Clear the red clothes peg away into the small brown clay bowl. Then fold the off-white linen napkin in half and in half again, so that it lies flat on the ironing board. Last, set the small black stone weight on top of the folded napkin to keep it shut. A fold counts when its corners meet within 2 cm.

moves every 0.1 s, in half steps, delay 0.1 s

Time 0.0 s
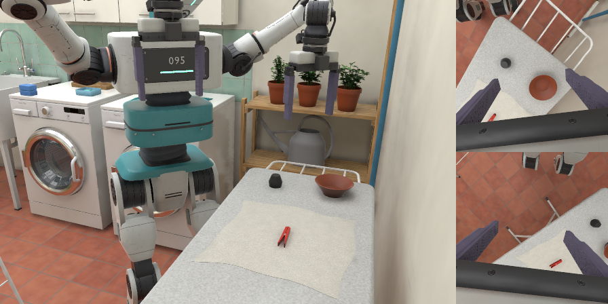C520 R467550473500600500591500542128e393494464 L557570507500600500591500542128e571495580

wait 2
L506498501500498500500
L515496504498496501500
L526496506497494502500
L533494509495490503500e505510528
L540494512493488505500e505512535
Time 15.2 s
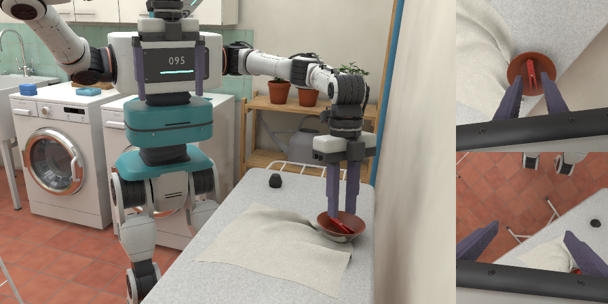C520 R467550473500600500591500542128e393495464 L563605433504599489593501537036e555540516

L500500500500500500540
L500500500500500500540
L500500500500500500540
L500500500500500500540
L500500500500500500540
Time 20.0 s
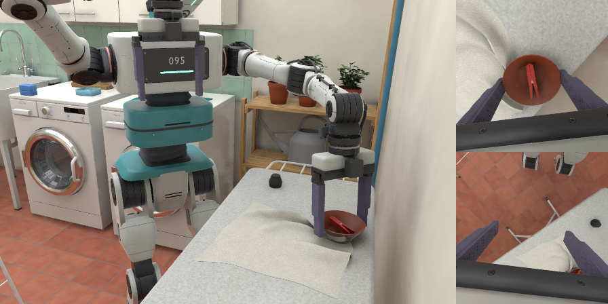C520 R467550473500600500591500542128e393495464 L563614432505599489593500537104e553545515

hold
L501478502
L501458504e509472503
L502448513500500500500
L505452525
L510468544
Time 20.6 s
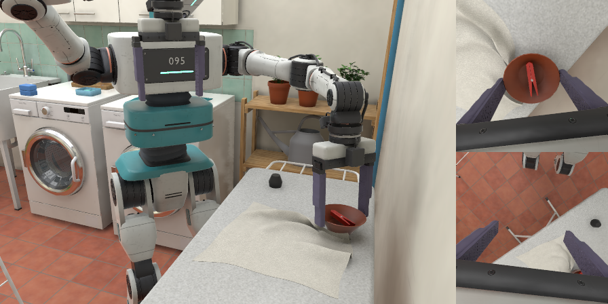C520 R467550473500600500591500542128e393495464 L564607434505599489593499537104e555540517

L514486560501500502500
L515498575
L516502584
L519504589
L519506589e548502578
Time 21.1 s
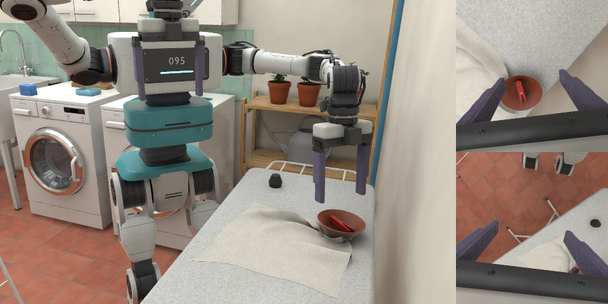C520 R467550473500600500591500542128e393495464 L568602454505599488593499537104e574540539

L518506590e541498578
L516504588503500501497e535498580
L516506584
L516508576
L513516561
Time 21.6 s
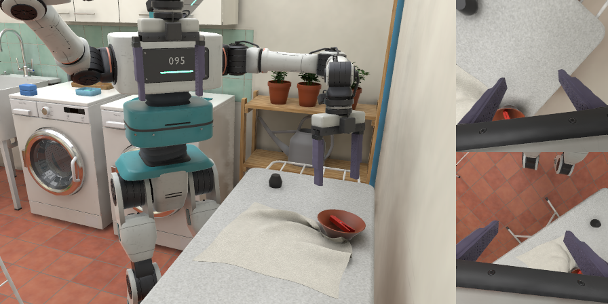C520 R467550473500600500591500542128e393495464 L572604477505599488593499537099e583540561

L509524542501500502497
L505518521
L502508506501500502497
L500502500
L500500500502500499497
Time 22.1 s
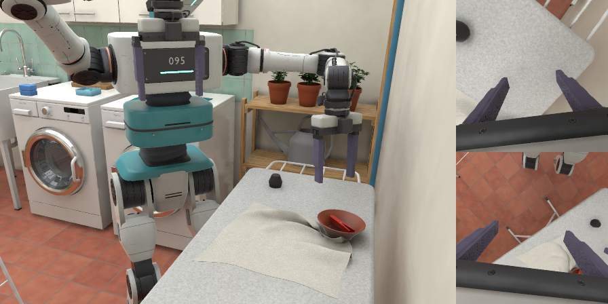C520 R467550473500600500591500542128e393495464 L573607485504599489593500537092e584541567

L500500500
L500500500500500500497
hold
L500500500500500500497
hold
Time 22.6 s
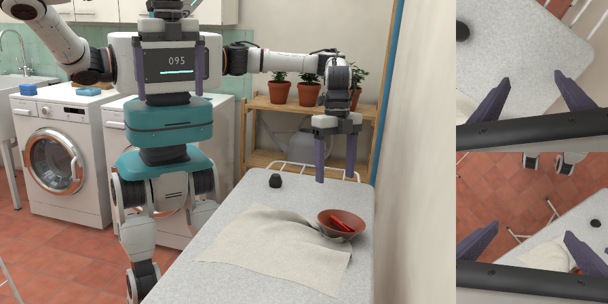C520 R467550473500600500591500542128e393495464 L573607485505599489593500537083e584541566

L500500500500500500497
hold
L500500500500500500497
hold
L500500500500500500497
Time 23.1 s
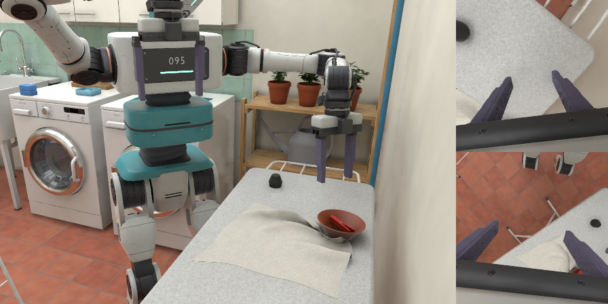C520 R467550473500600500591500542128e393495464 L573607485505599489593500537077e584541566

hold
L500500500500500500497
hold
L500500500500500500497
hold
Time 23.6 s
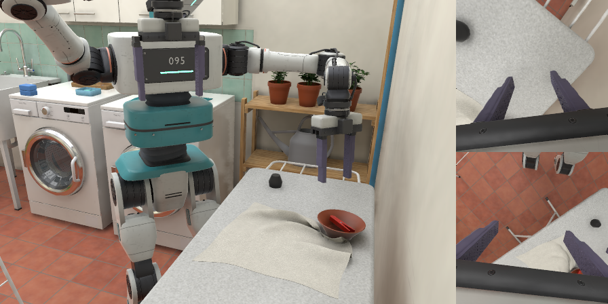C520 R467550473500600500591500542128e393495464 L573607485505599489593500537071e584541566

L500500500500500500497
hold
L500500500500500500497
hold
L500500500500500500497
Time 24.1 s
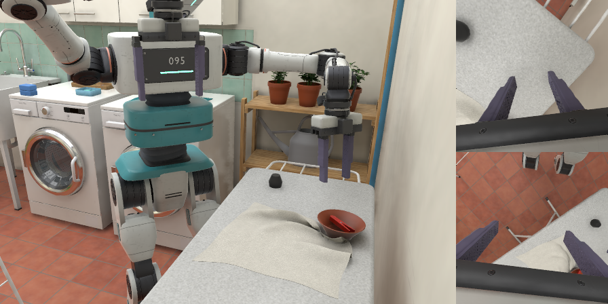C520 R467550473500600500591500542128e393495464 L573607485505599489593500537062e584541566

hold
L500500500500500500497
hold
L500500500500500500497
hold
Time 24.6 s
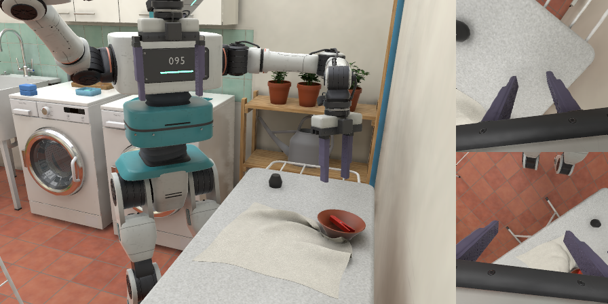C520 R467550473500600500591500542128e393495464 L573607485505599489593500537053e584541566

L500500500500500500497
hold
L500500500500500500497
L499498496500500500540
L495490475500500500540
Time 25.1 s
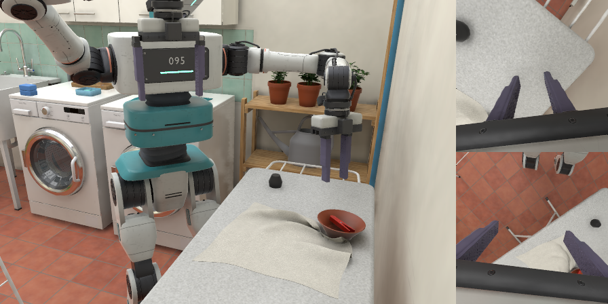C520 R467550473500600500591500542128e393495464 L573607485505599489593500537047e584541566

L490480449500500500540
L483476425500500500540
L480476410500500500540
L478484404500500500540
L477496402
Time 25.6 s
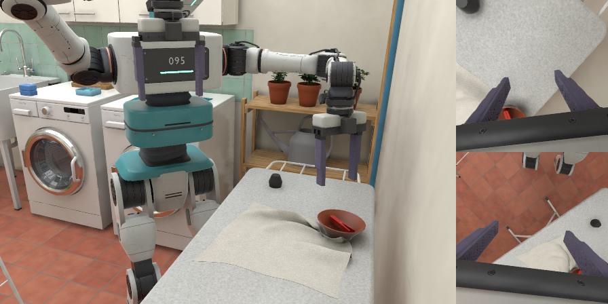C520 R467550473500600500591500542128e393495464 L570602467504599490593500537087e578540545

L480502403
L480504403e440492415
L480504407
L483504418
L489516442
